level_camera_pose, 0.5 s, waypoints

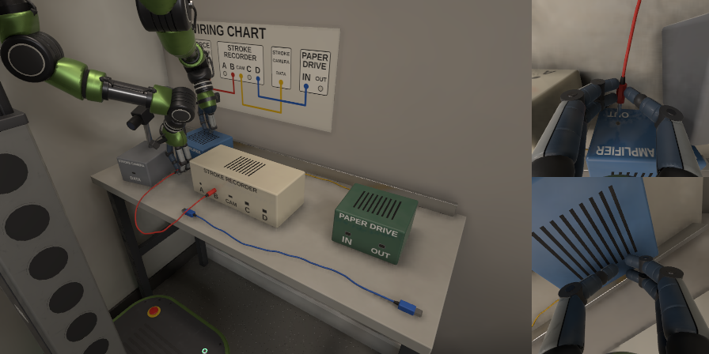R -212 441 1072, -7 96 28, -48 -28 83, 9, tips 0 -11 143, 12 15 147, -12 15 147. L -288 506 900, 0 100 0, -76 0 65, 6, tips 0 13 144, 12 -10 145, -12 -10 145. Base. Camera 561, -1 52 86, 100 2 0
R447610518493596528452472583009t500500500i500500500m500500500 L428627475500600500424500565006t500500500i500500500m500500500 B500500500

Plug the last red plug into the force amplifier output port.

R447612518493596528452472583020t500488504i500500501 L429627476500600500424500565000t500476488i500523488m500524486 B500500501
